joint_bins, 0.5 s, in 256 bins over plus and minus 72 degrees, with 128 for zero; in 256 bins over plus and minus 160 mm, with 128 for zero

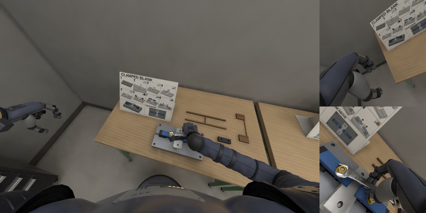R joints 11 40 -58 118 -10 -75 70, 409 -162 99, 6 -6 -100, 99 -8 7, 13, tips 16 31 124, 24 59 126, 8 58 126, -10 43 56, -22 42 51. L joints 99 116 -98 132 83 -55 8, 351 429 364, 0 0 -100, -98 18 0, 49, tips 15 -15 124, 24 -78 125, 6 -79 125, -10 -40 66, -21 -39 60. Torso joints 929. Base. Camera 125 -1 771, 59 -1 -80, -1 -100 0

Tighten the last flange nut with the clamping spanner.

131 129 128 126 134 132 123 1 128 128 128 128 128 128 128 128 128 128 128 128 128 128 128 128 128 128 128 128 128 128 130 128 128 128 128 128 128 128 128 128 128 128 128 128 128 128 128 128 128 128
